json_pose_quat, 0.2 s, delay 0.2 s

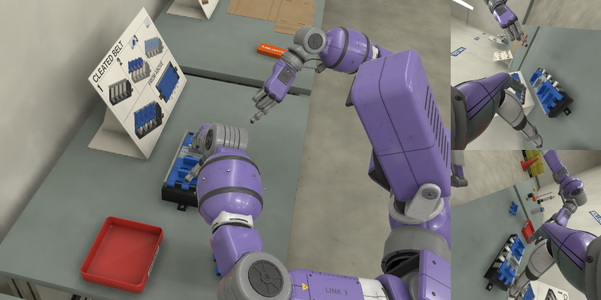R 510 -289 1031, 57 6 -82, -10 99 0, 72, tips 15 -12 123, 16 105 124, 6 44 75, -10 40 66. L 588 -29 1036, 51 5 -86, -10 99 0, 96, tips 15 12 123, 24 -105 124, 6 -106 125, -10 -40 66. Base. Camera 322 687 1818, 19 -69 -70, -94 -33 7
{"right": {"position": [0.510, -0.289, 1.031], "rotation": [0.303, -0.048, 0.952, 0.016], "gripper": 0.072, "thumb": [0.015, -0.012, 0.123], "index": [0.016, 0.105, 0.124], "middle": [0.006, 0.044, 0.075], "ring": [-0.010, 0.040, 0.066]}, "left": {"position": [0.588, -0.029, 1.036], "rotation": [0.263, -0.050, 0.963, 0.013], "gripper": 0.096, "thumb": [0.015, 0.012, 0.123], "index": [0.024, -0.105, 0.124], "middle": [0.006, -0.106, 0.125], "ring": [-0.010, -0.040, 0.066]}, "base": [0.000, 0.000, 0.000]}

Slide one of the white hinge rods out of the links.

{"right": {"position": [0.512, -0.287, 1.027], "gripper": 0.055, "thumb": [0.015, 0.000, 0.124], "index": [0.015, 0.093, 0.125], "middle": [0.006, 0.043, 0.075]}, "left": {"position": [0.593, -0.035, 1.026], "gripper": 0.078, "thumb": [0.015, 0.000, 0.124], "index": [0.024, -0.089, 0.126], "middle": [0.006, -0.093, 0.125], "ring": [-0.010, -0.041, 0.066]}}
